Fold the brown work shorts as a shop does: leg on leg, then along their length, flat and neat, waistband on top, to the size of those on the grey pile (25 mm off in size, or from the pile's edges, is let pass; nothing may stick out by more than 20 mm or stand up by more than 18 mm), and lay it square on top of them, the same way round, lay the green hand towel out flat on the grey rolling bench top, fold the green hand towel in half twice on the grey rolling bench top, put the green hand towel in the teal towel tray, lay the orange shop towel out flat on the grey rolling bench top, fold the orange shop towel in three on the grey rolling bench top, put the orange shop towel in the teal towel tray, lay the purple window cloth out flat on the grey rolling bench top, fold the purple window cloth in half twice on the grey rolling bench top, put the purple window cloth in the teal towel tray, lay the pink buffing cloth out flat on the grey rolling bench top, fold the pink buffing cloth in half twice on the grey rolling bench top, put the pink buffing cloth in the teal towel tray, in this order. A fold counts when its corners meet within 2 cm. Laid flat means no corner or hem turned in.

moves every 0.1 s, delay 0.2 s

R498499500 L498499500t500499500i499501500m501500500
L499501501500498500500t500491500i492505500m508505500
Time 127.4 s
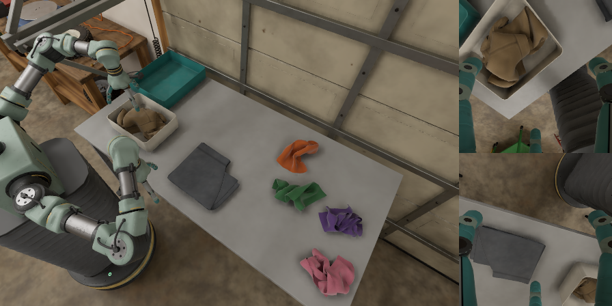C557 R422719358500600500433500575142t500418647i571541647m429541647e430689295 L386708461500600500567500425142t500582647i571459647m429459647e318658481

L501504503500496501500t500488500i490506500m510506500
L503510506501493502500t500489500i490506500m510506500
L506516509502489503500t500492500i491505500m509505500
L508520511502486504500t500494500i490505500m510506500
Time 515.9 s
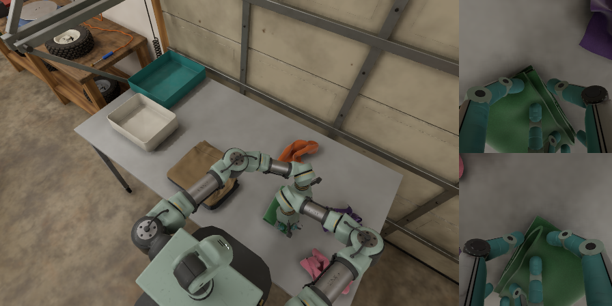C557 R565778341516598492418517555036t500474647i522513646m478513646e602700298 L582778366515598490583482446036t500526646i522487646m478487647e505701371

R506497494 L505498494
R507498493m499499501 L507498492
R507496495 L507496492
R505493496 L504492495
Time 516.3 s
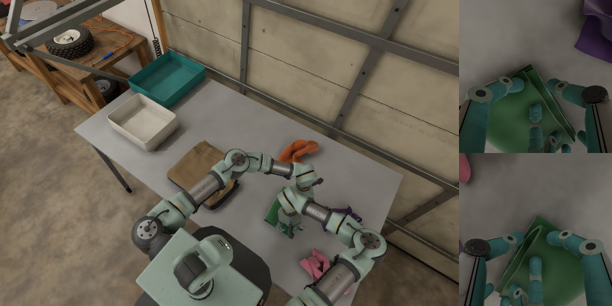C557 R567777340516598492418517555036t500474647i522513646m477513647e604699295 L584777365515598490583482446036t500526646i523487647m477487647e507701369

R503489498 L502489497i499500500
R500487499m501500500 L500488499
R499487500m501500499 L500488499m501500500
R498488500 L499488499
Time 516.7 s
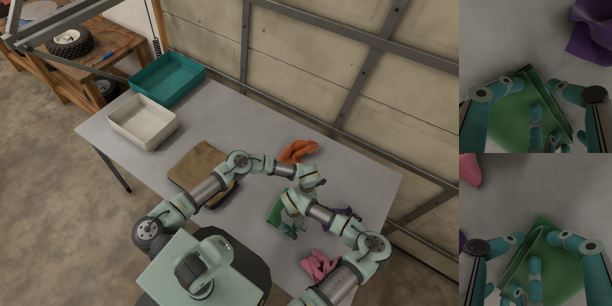C557 R569775339516598492418517555036t500474647i522513646m477512647e605697294 L586775363515598490583482446036t500526646i523487647m477487647e508700368

R499490499 L498490499
R499492500 L498492499
L498495499
hold
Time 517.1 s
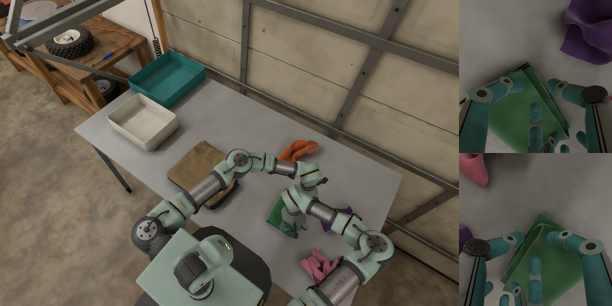C557 R569771338516598492418517555036t500474647i522513646m478512646e605695293 L586771363515598490583482446035t500526646i522487647m478487647e508698368

R499498500
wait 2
R500495496500497501500 L494497500t500508500i507496499m493496500
R501491492500494502500 L488496501t500509500i508495499m492495500
R504485487501490503500 L481496503m493496500
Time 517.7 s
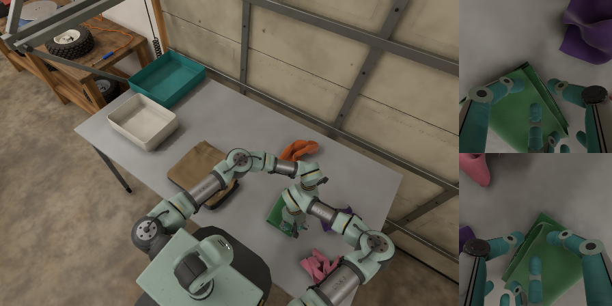C557 R569771339516598492418517555036t500474647i522513646m478512646e606694293 L586771363515598490583482446036t500526646i522487647m478487647e508697368

R506482483501487503500 L475496504
R508479480501483503500 L471497504500499499500
R509478480500481504500 L470496504
R509477481500480505500 L470497503
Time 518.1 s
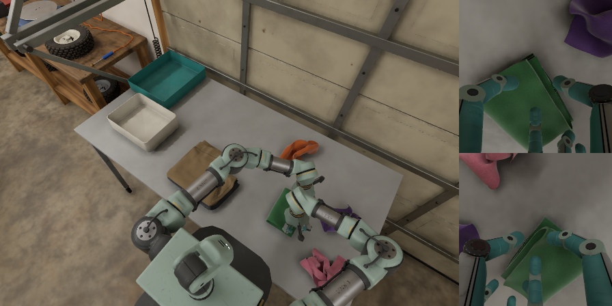C557 R571766334513599495411514543036t500474647i522513646m478512646e610690286 L579770364515598490583482446053t500535646i530483646m470483647e500695375

R509477483500481505500 L471497503
R508477484500481505500 L473499503499499500500
R507478484500481504500 L475498502
R506479485500480504500 L477498502
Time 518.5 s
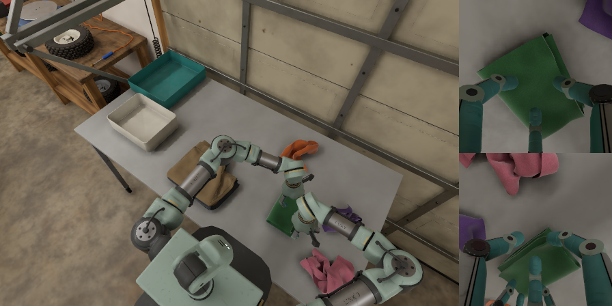C557 R575758328508600498402508520036t500474647i522513646m478512646e615685275 L569769365516598491583481447053t500535646i530483646m470483647e491693381

R506481486500480504500 L480498501
R506483487500480505500 L483499501
R506483488500481504500 L486499500500499500500
R505485488500481503500 L488501500
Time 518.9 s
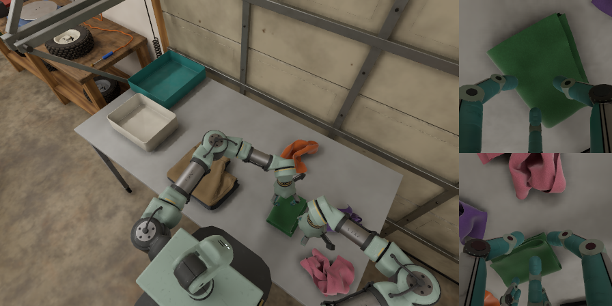C557 R577751322503600500400503495036t500474647i522513646m478512646e617681266 L562769366516598490583481448054t500535646i530483646m470483647e484692385

R504485489500480501500 L489504501
R503487489500480500500 L490508501
R503486491500480499500 L492511501
R502488492500482500500 L494512501
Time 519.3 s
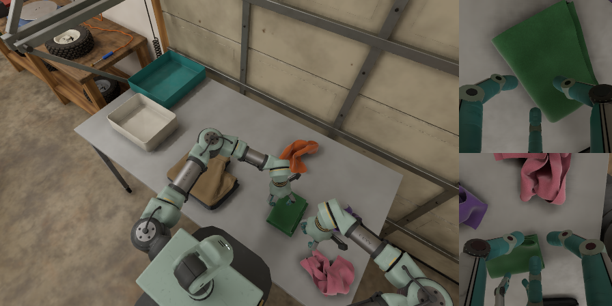C557 R580746318499600500404499471036t500474647i522513646m478512646e618678259 L558770366516598490584481449054t500535646i530483646m470483647e481693387

R502489494500483500500 L495513500
R501492496500486500500 L497511500
R500494497500490500500 L497508499
R498496498500495500500
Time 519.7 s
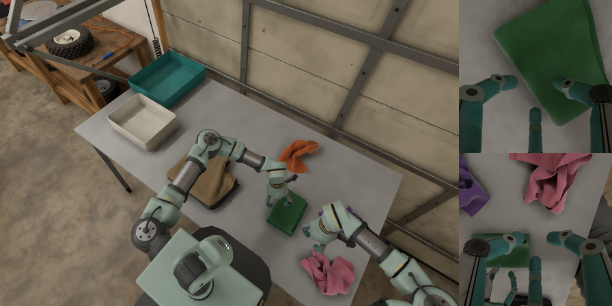C557 R581742316499600500412500452036t500474647i522513646m478512646e618676256 L556775367516598490584481449054t500535646i530483646m470483647e481695387

hold
R498498500
hold
hold
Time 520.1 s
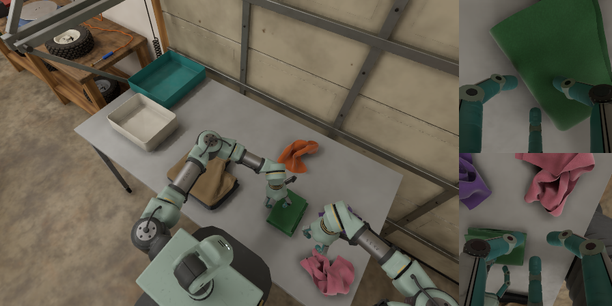C557 R581741315499600500417500444036t500474647i522513646m478512646e618675255 L556777367516598490584481449054t500535646i530483646m470483647e481697387

L499501499
L499503498
L499506497
L500507497500501500500
L500506498
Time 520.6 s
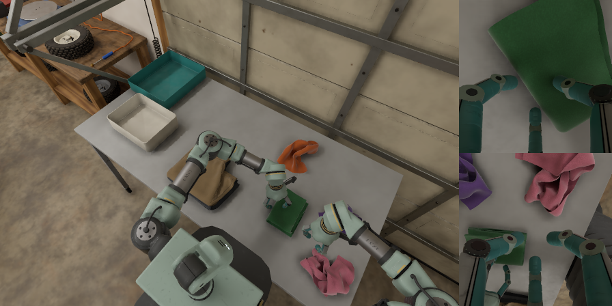C557 R581741315499600500417500444036t500474647i522513646m478512646e618675256 L556778366516598490584481449054t500535646i530483646m470483647e481697387

L499504499
hold
hold
hold
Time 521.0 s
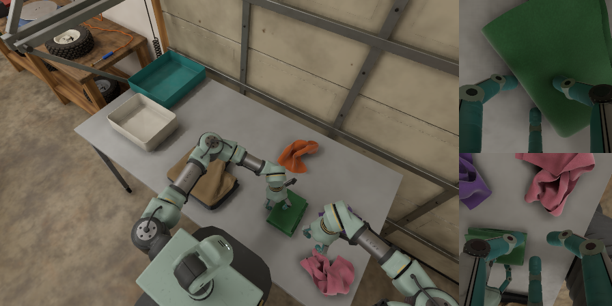C557 R581741315499600500417500444036t500474647i522513646m478512646e618675256 L556780366516598490583481448053t500535646i530483646m470483647e481699387

L499500499
hold
L499501499
Lt500500501
hold
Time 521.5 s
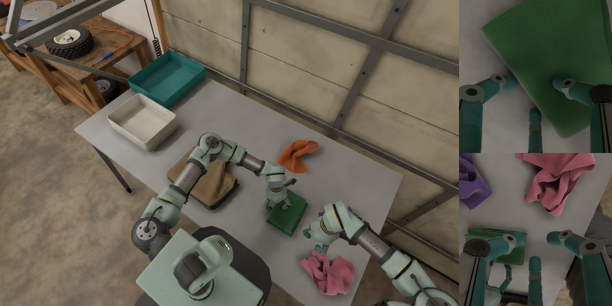C557 R581741315499600500417500444036t500474647i522513646m478512646e618675256 L556781366516598490583481448053t500534646i530483646m470483647e481699387

L499500499
L499501499
Lt500501500
hold
Lt500502500
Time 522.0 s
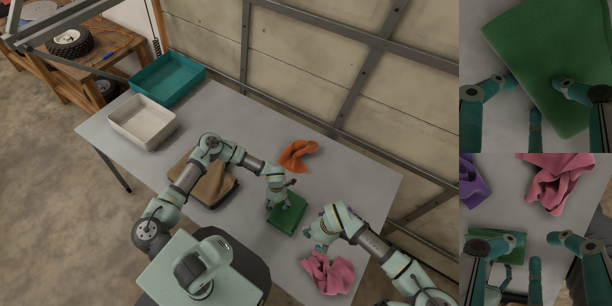C557 R581741315499600500417500444036t500474647i522513646m478512646e618675256 L556781366516598490583481448053t500534647i530483646m470483647e482699387

hold
L499500499500500500500
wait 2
Lt500496500i496502500m504503500
L498501500
Lt500495500m504503500
L498501500t500495500i496502500m505503500
Lt500495500m505502500
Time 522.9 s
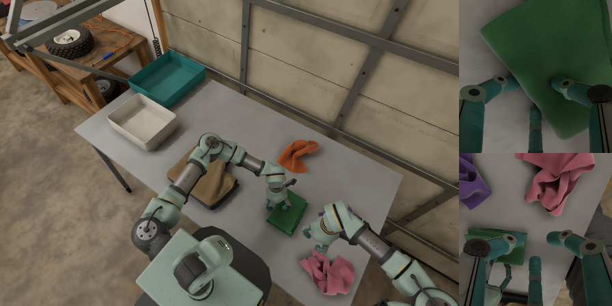C557 R581741315499600500417500444036t500474647i522513646m478512646e618675256 L556781366517598490583480448047t500532647i527484646m474485647e481700387

Lt500499500i497502501m505503500
Li497502501m505503500
Lt500500499i496503500m505503499
Li495503500m505503500
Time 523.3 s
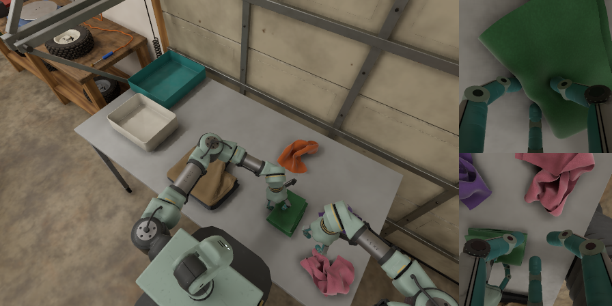C557 R581741315499600500417500444036t500474647i522513646m478512646e618675256 L556781366517598490583480448041t500531647i524486647m478487647e481700387

Li495503500m505503500
Lt500500501i495503500m505503500
L499501500i494503499m505503499
Li494504499m506503499
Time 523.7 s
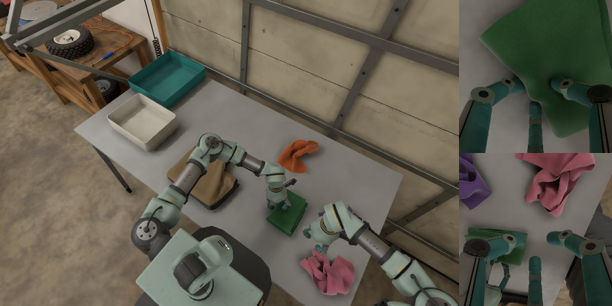C557 R581741315499600500417500444036t500474647i522513646m478512646e618675256 L556781366517598490583480448034t500532647i519489647m483490647e481700387

Lt500500499i494504499m505503499
Lm505503500
Li495503500m504503500
Li495503500m505503500
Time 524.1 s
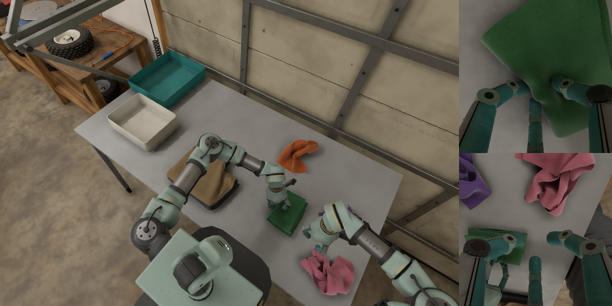C557 R581741315499600500417500444036t500474647i522513646m478512646e618675256 L556781366517598490583480448026t500533646i514492647m488493647e481700387

Lt500501501i495503500m505503500
Li494504499m506503499
Li494504499m506504499
Li494504499m506504499
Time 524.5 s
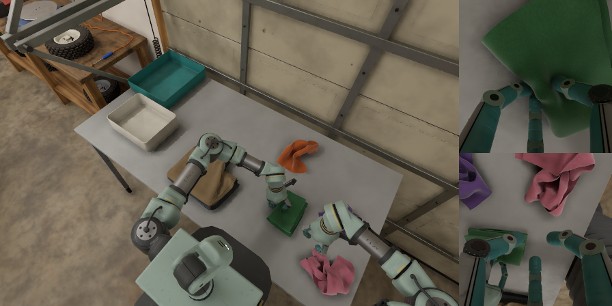C557 R581741315499600500417500444036t500474647i522513646m478512646e618675256 L556781366517598490583480448022t500534646i510493648m492495648e482700387

Li494504499m505504499
Li494504499m505503499
Lt500499500m504502499
Lt500495499i493504496m508504496
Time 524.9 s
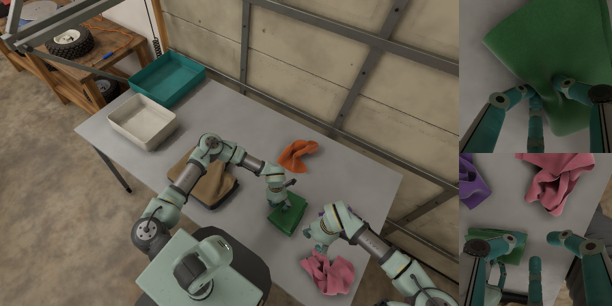C557 R581741315499600500417500444036t500474647i522513646m478512646e618675256 L556781366517598490583480448016t500534647i506496648m495498648e482700387

Lt500491497i489507492m512506492
Lt500489497i486508490m515507490
hold
hold
hold
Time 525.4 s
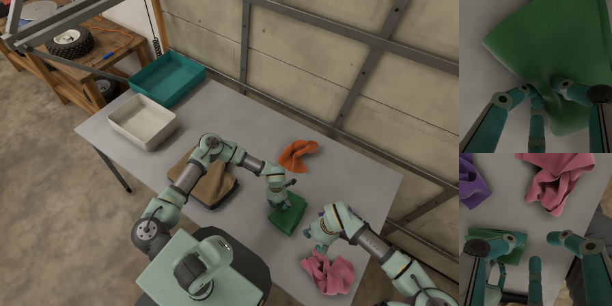C557 R581741315499600500417500444036t500474647i522513646m478512646e618675256 L556781366517598490583480448010t500529646i505500647m496501647e482700387

hold
Lt500490497i484506489m517507489
L498500500500500500500i483507489
L499497499500500499500t500490497
L500492498499500498500
L502486497498500496500m518507489
L503481497497500495500t500491497i482506489
L505477496496499493500
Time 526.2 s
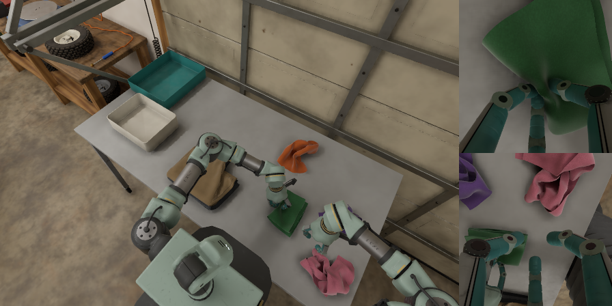C557 R581741315499600500417500444036t500474647i522513646m478512646e618675256 L557779365519598488583478448009t500528645i505501646m497502647e480699387

L507475495495499492500t500491497i482506489
L509474494495500492500
L509474493495500492500
L510475492495500492500
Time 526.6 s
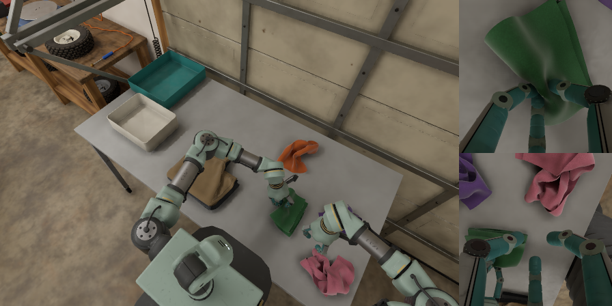C557 R581741315499600500417500444036t500474647i522513646m478512646e618675256 L560771364528595483581468450009t500528645i505501647m497502647e477698389

L510476493495500492500
L509476494495500493500
L508475495495500493500
L506473496496498493500
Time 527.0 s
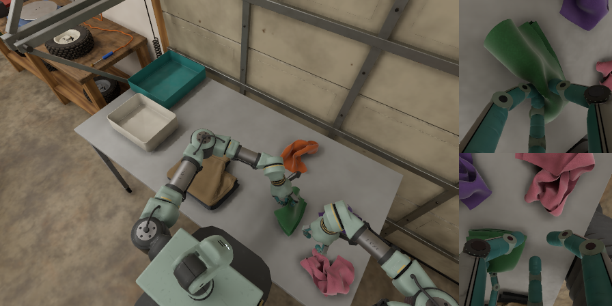C557 R581741315499600500417500444036t500474647i522513646m478512646e618675256 L564763361536591478577458453009t500528646i505501647m497502647e475697389

L504472496497497494500
L504473497498496495500
L504476498498496497500
L503482499498496497500i481506489
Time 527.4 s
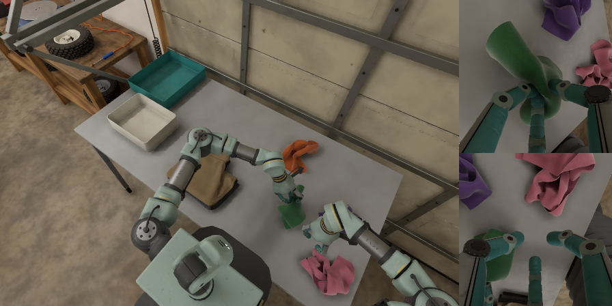C557 R581741315499600500417500444036t500474647i522513646m478512646e618675256 L567753360544587476575450457009t500528646i505501647m497502647e473695390

L502486499
L500492500
Lt500490497
hold
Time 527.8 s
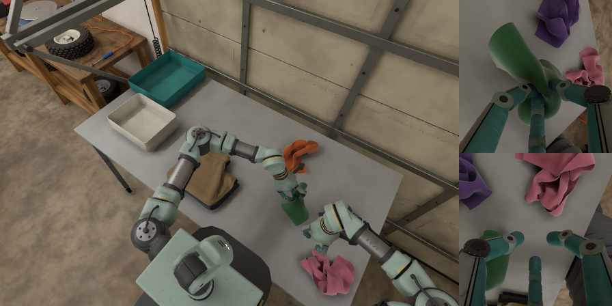C557 R581741315499600500417500444036t500474647i522513646m478512646e618675256 L568748360547585476575448460009t500528646i505501647m497502647e472693390

hold
Li481507488m518507488
Li480507488
hold
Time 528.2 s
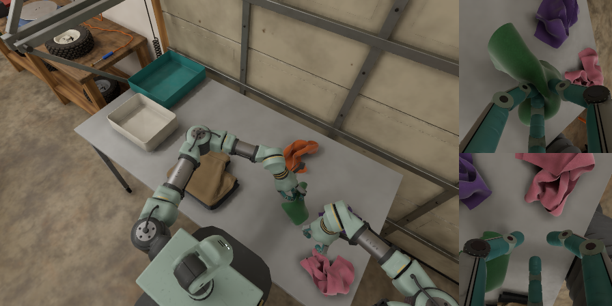C557 R581741315499600500417500444036t500474647i522513646m478512646e618675256 L568748360547585476575448460008t500527646i506501647m497502647e472693390

hold
hold
Lt500490496
hold
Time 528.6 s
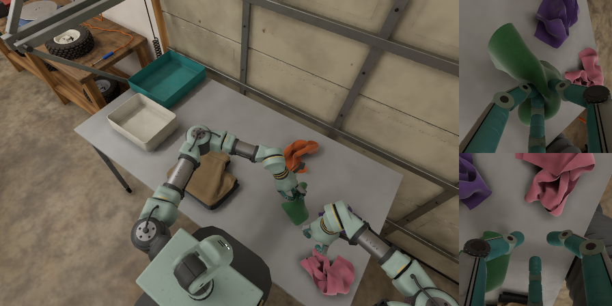C557 R581741315499600500417500444036t500474647i522513646m478512646e618675256 L568748360546585476575448460008t500527646i505501647m497502647e472693390

hold
hold
hold
hold
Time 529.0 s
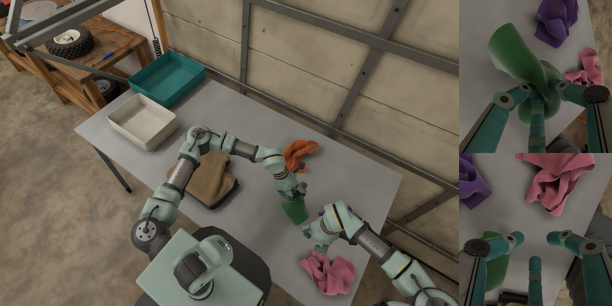C557 R581741315499600500417500444036t500474647i522513646m478512646e618675256 L568748360546585476575448460008t500527646i505501647m497502647e472693390

hold
hold
hold
hold
hold
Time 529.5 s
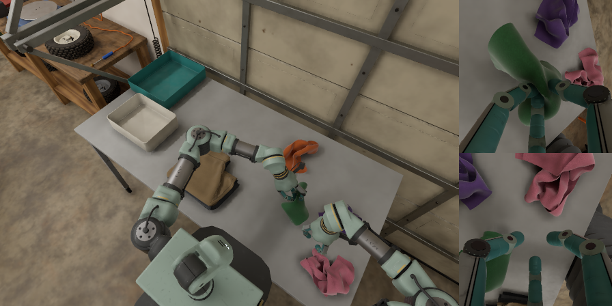C557 R581741315499600500417500444036t500474647i522513646m478512646e618675256 L568748360546585476575448460008t500527646i505501647m497502647e472693390

hold
L499498501500497500500
L499497503500493499500
L499495507500489499500
L499494510500486499500
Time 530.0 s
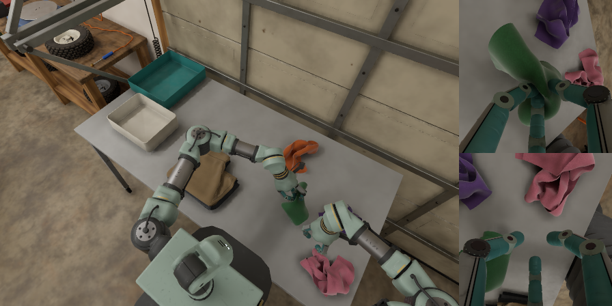C557 R581741315499600500417500444036t500474647i522513646m478512646e618675256 L569748360547585477576448463008t500527646i505501647m497502647e472692390

L499494512500483500500
L500495512500481500500
L500495513500480500500
L499496513500479500500
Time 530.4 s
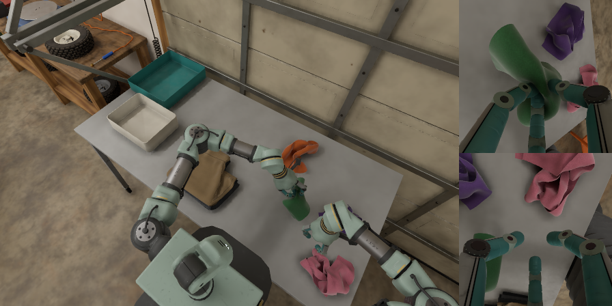C557 R581741315499600500417500444036t500474647i522513646m478512646e618675256 L569746365551585487582447479008t500527646i506501647m497502647e471691391

L499497514500479500500
L499497514500479499500
L499496514500480499500
L499496513500480499500
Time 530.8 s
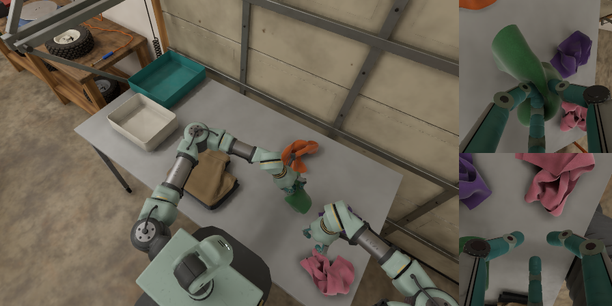C557 R581741315499600500417500444036t500474647i522513646m478512646e618675256 L569745370553585501585447501008t500526646i506501648m498502647e471689390

L498497513500480500500
L498498513500480500500
L498499514500480500500
L499500514500479500500
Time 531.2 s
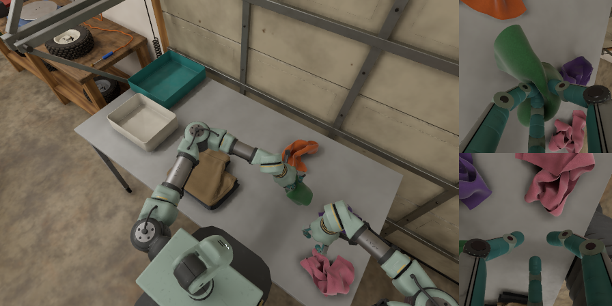C557 R581741315499600500417500444036t500474647i522513646m478512646e618675256 L569745376551585514582447522008t500526645i506501648m498502647e472687390

L499501515501479499500
L499501515501479499500
L498503515501480499500
L497504516501480499500
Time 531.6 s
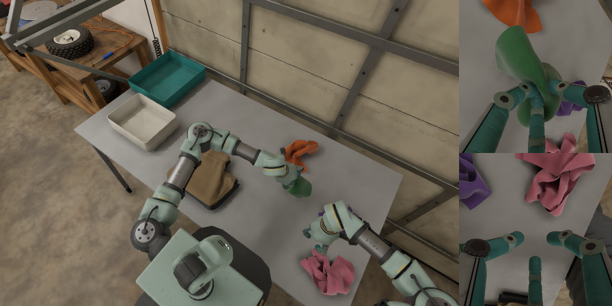C557 R581741315499600500417500444036t500474647i522513646m478512646e618675256 L569745382547584527573446542008t500526645i506501648m498502647e475686389

L496505515501480499500
L496506513501480499500
L496507509501480499500e515500493
L496510505501481499500
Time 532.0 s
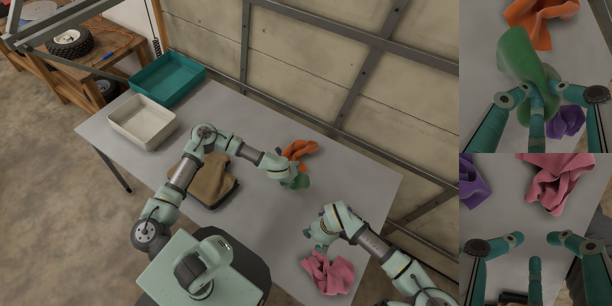C557 R581741315499600500417500444036t500474647i522513646m478512646e618675256 L568747387540584537561445557008t500526645i506501648m498502647e478687388

L494514496501488499500
L490518489
L486521482
L483521478
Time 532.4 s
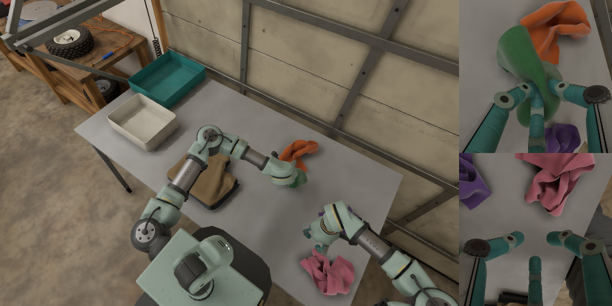C557 R581741315499600500417500444036t500474647i522513646m478512646e618675256 L566753388533583546548444567008t500526645i506501648m498502647e483688386

L482520477
L482518476
L481517477
L481516477
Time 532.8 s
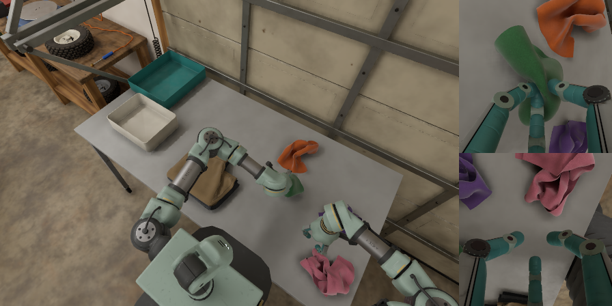C557 R581741315499600500417500444036t500474647i522513646m478512646e618675256 L560760380533583546548444567007t500526645i506501648m498502647e482692386

L481516477500499500500
L481517477e506504497
Re499497502 L481516477499500501500e508499496
L482515478498500502500
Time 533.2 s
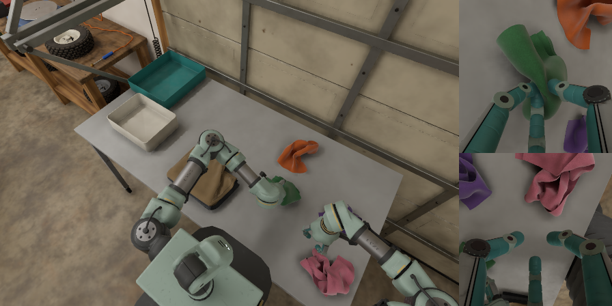C557 R581741315499600500417500444036t500474647i522513646m478512646e618675256 L554767371533583546548444567007t500526645i506501648m498502647e483694386

L482514477497500502500
L481516477497500502500
L482515477497500502500
L485512479497500502500
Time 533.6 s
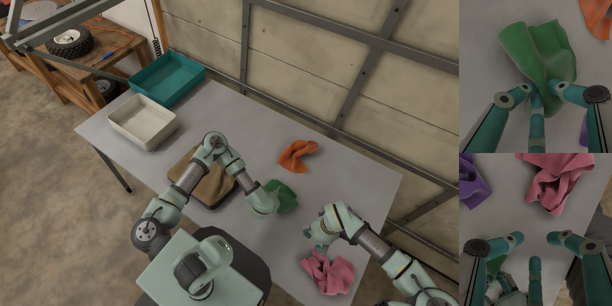C557 R581741315499600500417500444036t500474647i522513646m478512646e618674256 L548773363531585544549447569007t500526645i506501648m498502647e486696385

L488509482e506506497
L490507487
L493503492499500501500
hold
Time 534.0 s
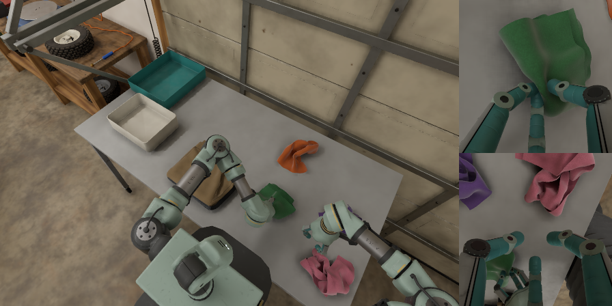C557 R581741315499600500417500444036t500474647i522513646m478512646e618674256 L543777356529586541550449570007t500525645i506501648m498502647e488698383

hold
hold
hold
hold
Lt500493498i483506490m514505491
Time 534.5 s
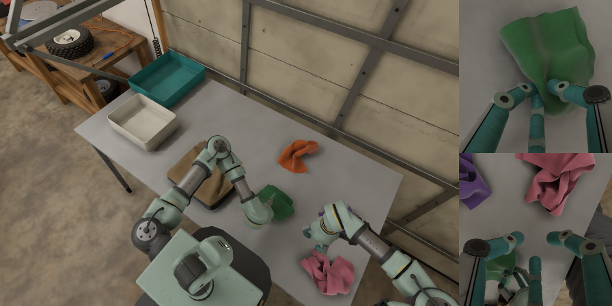C557 R581741315499600500417500444036t500474647i522513646m478512646e618674256 L543778355529587541551450571007t500525645i506501648m498502647e488699383

Lt500497500i497498496m500497497
Lt500502501i513488499m483487500
Lt500503501i519485499m478485500
Lt500504501i521486499m477485500
Li513492500m487492500
Lt500501500i505497500m495497500
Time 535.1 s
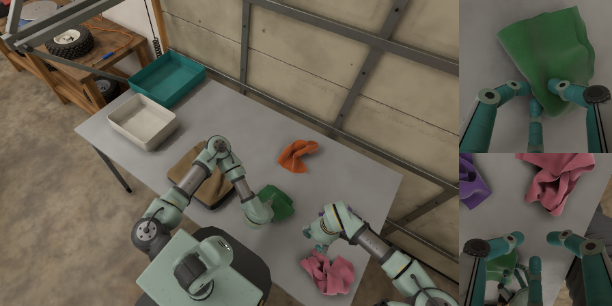C557 R581741315499600500417500444036t500474647i522513646m478512646e618674256 L543778355529587541550450571035t500528646i521488646m479488646e488699383

Li500500501m500500501
L497498498
L493496493
L490493489499501501500
L488489486498503502500
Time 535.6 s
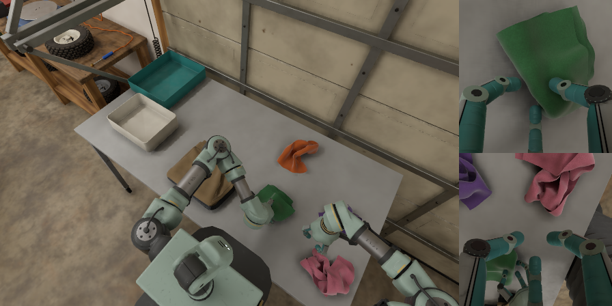C557 R581741315499600500417500444036t500474647i522513646m478512646e618674256 L542778355529587541550450571043t500529646i525485647m475485647e488698383

L490484489497507502500
L492480497497512502500
L494476506498517502500
L493475510498519502500
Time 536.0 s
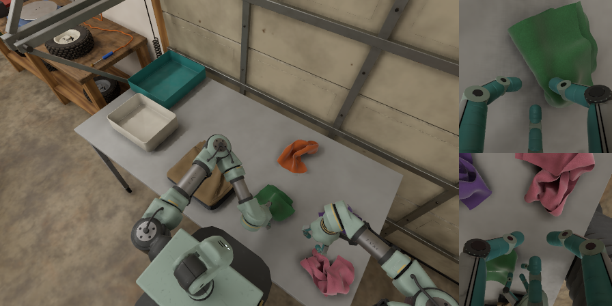C557 R581741315499600500417500444036t500474647i522513646m478512646e618674256 L539774351529588537555453569042t500529646i525485647m475485647e486695384

L492476512498520501500
L492479514498519501500
L492483516499519501500
L492489517500519500500e461491511
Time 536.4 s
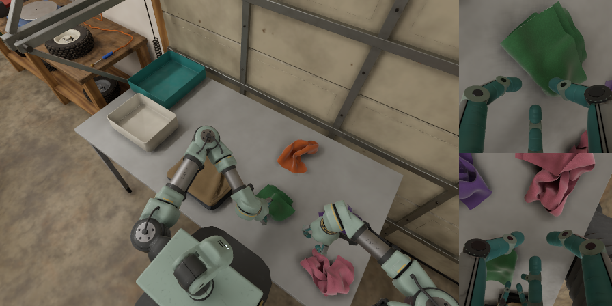C557 R581741315499600500417500444036t500474647i522513646m478512646e618674256 L537765354535590527571456555042t500529646i525485647m475485647e473688390

L492494519500519499500
L492499521500519498500
L493500524500520497500
L494501526500520497500
